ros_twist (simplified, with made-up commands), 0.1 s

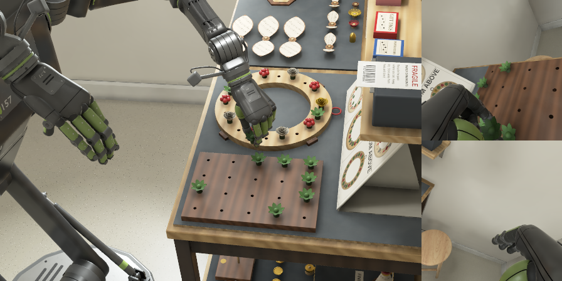R 446 -229 499, 0 0 -100, 100 0 0, 96, tips 15 -12 123, 21 106 124, 4 106 125, -13 107 122, -28 104 102. L 517 249 98, 4 -3 -100, -85 52 -5, 3, tips 15 -34 124, 16 -60 125, 7 -44 68, -10 -40 61, -21 -40 55. Base. Camera 1036 -837 1217, -37 63 -68, 90 43 -9

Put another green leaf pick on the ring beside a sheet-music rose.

right_twist: {linear: {x: 0.000, y: 0.000, z: 0.000}, angular: {x: 0.00, y: 0.00, z: 0.00}}
right_gripper: {position: 0.096}
right_thumb: {thumb_x: 0.000, thumb_y: 0.000, thumb_z: 0.000}
right_index: {index_x: 0.000, index_y: 0.000, index_z: 0.000}
right_middle: {middle_x: 0.000, middle_y: 0.000, middle_z: 0.000}
right_ring: {ring_x: 0.000, ring_y: 0.000, ring_z: 0.000}
right_little: {little_x: 0.000, little_y: 0.000, little_z: 0.000}
left_twist: {linear: {x: 0.105, y: 0.190, z: 0.003}, angular: {x: 0.00, y: 0.00, z: 0.00}}
left_gripper: {position: 0.000}
left_thumb: {thumb_x: 0.000, thumb_y: 0.000, thumb_z: 0.000}
left_index: {index_x: 0.000, index_y: 0.000, index_z: 0.000}
left_middle: {middle_x: 0.000, middle_y: 0.000, middle_z: 0.000}
left_ring: {ring_x: 0.000, ring_y: 0.000, ring_z: 0.000}
left_little: {little_x: 0.000, little_y: 0.000, little_z: 0.000}
cmd_vel: {linear: {x: 0.000, y: 0.000}, angular: {z: 0.00}}
